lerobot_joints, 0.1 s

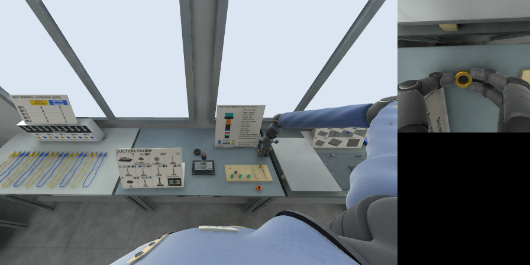R joints 79 61 -123 83 -46 0 -52, 665 -624 5, 0 1 -100, -97 26 0, 27, tips 0 -27 158, 15 21 160, -15 23 160. Torso joints 932. Base. Head -9 48. Camera 135 -23 946, 66 -10 -75, -16 -99 -1
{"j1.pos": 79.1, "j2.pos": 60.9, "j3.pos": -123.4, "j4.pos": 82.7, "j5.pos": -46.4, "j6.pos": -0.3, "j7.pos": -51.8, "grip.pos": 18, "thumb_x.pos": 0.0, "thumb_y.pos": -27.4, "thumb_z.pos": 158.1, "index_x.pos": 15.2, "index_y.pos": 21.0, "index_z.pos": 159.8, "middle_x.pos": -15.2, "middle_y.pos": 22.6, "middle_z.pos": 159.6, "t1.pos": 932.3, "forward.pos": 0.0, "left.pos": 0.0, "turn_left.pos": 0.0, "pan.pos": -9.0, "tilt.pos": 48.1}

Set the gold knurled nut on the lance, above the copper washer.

{"j1.pos": 80.1, "j2.pos": 61.5, "j3.pos": -123.3, "j4.pos": 83.8, "j5.pos": -47.5, "j6.pos": -0.8, "j7.pos": -51.8, "grip.pos": 8, "thumb_x.pos": 0.0, "thumb_y.pos": -22.4, "thumb_z.pos": 156.6, "index_x.pos": 15.2, "index_y.pos": 17.0, "index_z.pos": 158.3, "middle_x.pos": -15.2, "middle_y.pos": 18.1, "middle_z.pos": 158.1, "t1.pos": 932.4, "forward.pos": 0.0, "left.pos": 0.0, "turn_left.pos": 0.0, "pan.pos": -8.9, "tilt.pos": 48.1}
